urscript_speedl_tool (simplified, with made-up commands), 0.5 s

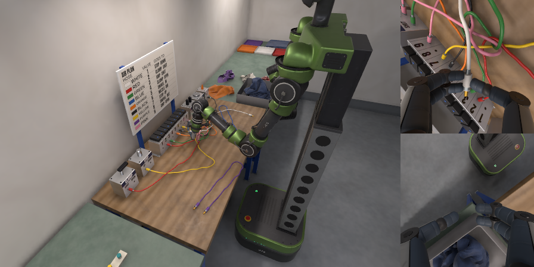R 574 867 1515, 8 99 -15, -86 0 -51, 27, tips 0 -22 129, 12 21 131, -12 21 130. L -87 862 1108, -34 80 49, 10 55 -83, 7, tips 0 12 127, 12 -12 130, -12 -12 130. Base. Camera 969, -2 62 78, 100 3 0

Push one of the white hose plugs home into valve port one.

right: speedl(in_tool([0.000, 0.000, 0.000, 0.00, 0.00, 0.00]), a=5)
right: rq_move(200)
right: set_thumb([0.000, 0.000, 0.000])
right: set_index([0.000, 0.000, 0.000])
right: set_middle([0.000, 0.000, 0.000])
left: speedl(in_tool([-0.161, 0.154, 0.031, -0.31, 0.76, 0.76]), a=5)
left: rq_move(255)
left: set_thumb([0.000, 0.000, 0.003])
left: set_index([0.000, 0.001, -0.002])
left: set_middle([0.000, 0.000, 0.000])
set_base([0.000, 0.000, 0.000])
